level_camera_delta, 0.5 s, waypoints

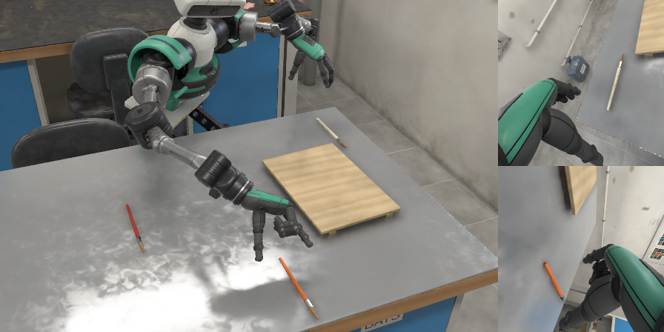R 77 799 857, 28 64 -71, 93 0 37, 69, tips 15 -10 123, 15 104 124, 6 44 74, -10 41 66, -21 39 60. L 187 742 1538, 0 100 0, -92 0 40, 96, tips 15 12 123, 21 -106 124, 4 -106 125, -13 -107 122, -28 -104 102. Camera 861, 0 57 82, 100 0 0

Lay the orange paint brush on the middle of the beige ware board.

R500547502500500500465t500524486i500474483m500500500r500500500l500500500 L500500500
